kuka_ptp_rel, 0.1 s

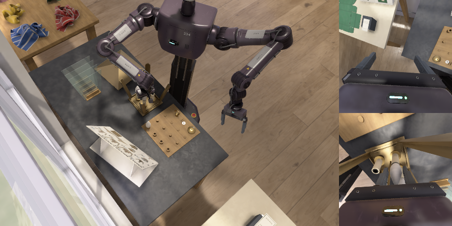R joints 79 30 -119 110 -70 -14 -57, 307 -147 138, -13 -14 -98, 73 -68 0, 40. L joints -3 119 -6 126 -54 -7 110, 450 426 397, 41 22 -88, -27 -90 -35, 110. Torso joints 944. Base. Camera 1204 238 1725, -47 -10 -88, -33 94 7

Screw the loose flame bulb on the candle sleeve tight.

R: PTP_REL {A1 0.25, A2 -0.64, A3 -0.48, A4 0.12, A5 -0.03, A6 -0.55, A7 -3.06}
R: GRIP(28.3)
